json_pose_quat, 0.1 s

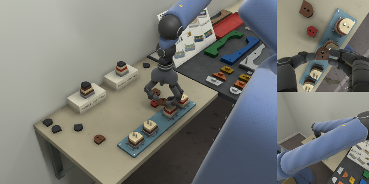R 525 -129 90, -1 -1 -100, -89 -46 1, 33, tips 0 -29 159, 15 26 160, -15 26 161. Base. Camera -119 675 967, 55 -55 -63, -71 -71 1
{"arm": {"position": [0.525, -0.129, 0.090], "rotation": [0.006, 0.853, -0.521, -0.001], "gripper": 0.033, "thumb": [0.000, -0.029, 0.159], "index": [0.015, 0.026, 0.160], "middle": [-0.015, 0.026, 0.161]}, "base": [0.000, 0.000, 0.000]}

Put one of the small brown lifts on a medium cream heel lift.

{"arm": {"position": [0.514, -0.085, 0.088], "rotation": [0.005, 0.943, -0.332, -0.004], "gripper": 0.018, "thumb": [0.000, -0.021, 0.156], "index": [0.015, 0.019, 0.158], "middle": [-0.015, 0.019, 0.158]}}
